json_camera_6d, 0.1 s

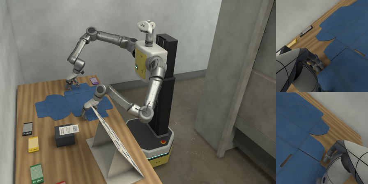R -565 -29 1993, 8 83 55, -91 28 -31, 27, tips 15 20 122, 17 81 124, 7 47 80, -11 43 71. L -342 169 1651, 3 85 53, 93 -22 29, 59, tips 12 -13 134, 25 -88 135, 7 -89 135, -11 -90 132. Base. Camera 1009, 5 -86 -50
{"right": {"position": [-0.565, -0.029, 1.993], "rotation": [0.412, 0.475, -0.778, -0.908, 0.284, -0.307], "gripper": 0.027, "thumb": [0.015, 0.020, 0.122], "index": [0.017, 0.081, 0.124], "middle": [0.007, 0.047, 0.080], "ring": [-0.011, 0.043, 0.071]}, "left": {"position": [-0.342, 0.169, 1.651], "rotation": [-0.360, -0.487, 0.796, 0.932, -0.216, 0.290], "gripper": 0.059, "thumb": [0.012, -0.013, 0.134], "index": [0.025, -0.088, 0.135], "middle": [0.007, -0.089, 0.135], "ring": [-0.011, -0.090, 0.132]}, "base": [0.000, 0.000, 0.000]}

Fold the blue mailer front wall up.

{"right": {"position": [-0.564, -0.028, 1.995], "rotation": [0.412, 0.476, -0.777, -0.908, 0.289, -0.304], "gripper": 0.028, "thumb": [0.015, 0.021, 0.122], "index": [0.016, 0.083, 0.125], "middle": [0.007, 0.047, 0.081], "ring": [-0.010, 0.043, 0.071]}, "left": {"position": [-0.341, 0.170, 1.651], "rotation": [-0.361, -0.486, 0.796, 0.932, -0.220, 0.288], "gripper": 0.060, "thumb": [0.012, -0.013, 0.134], "index": [0.025, -0.089, 0.136], "middle": [0.006, -0.090, 0.136], "ring": [-0.011, -0.089, 0.132]}, "base": [0.000, 0.000, 0.000]}
